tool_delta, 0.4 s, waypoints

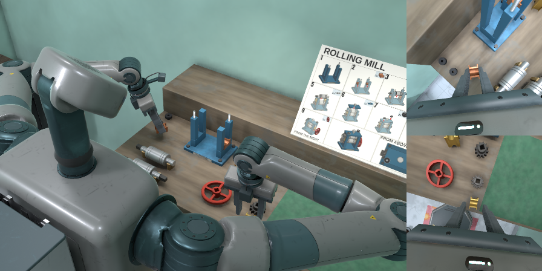R 140 929 786, 7 98 16, 91 0 -41, 51. L -141 954 1198, 32 94 10, 30 0 -95, 27. Base. Camera 1008, 1 64 77, 100 -1 0

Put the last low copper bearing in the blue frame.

R500500500 L615541397515499457473 B500500500
